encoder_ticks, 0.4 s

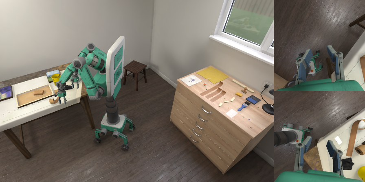R joints 131 0 63 101 -44 -43 -13, 383 119 1020, -1 34 -94, 100 1 0, 47. L joints 164 -10 -11 128 -12 -36 93, 377 392 1022, -1 34 -94, 100 1 -1, 46. Torso joints 280. Base. Camera -712 1432 2310, 19 -73 -66, -97 -25 1
3542,2048,2770,3196,1545,1558,1902,47,3914,1930,1926,3500,1907,1635,3104,46,280,0,0,2048

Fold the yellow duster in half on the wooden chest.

3544,2059,2769,3207,1543,1563,1900,47,3918,1921,1934,3501,1912,1630,3109,46,280,-40,-57,2156
